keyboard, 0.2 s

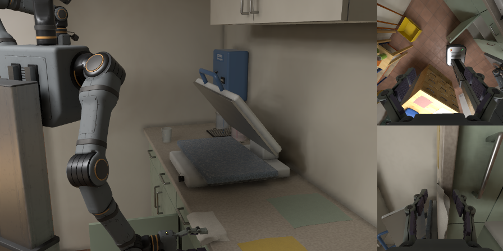R 39 682 1106, 96 7 25, -7 100 -2, 60. L -563 166 1691, 0 100 0, 86 0 -50, 106. Camera 685, 0 25 97, 100 1 0

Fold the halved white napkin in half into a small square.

R> x40
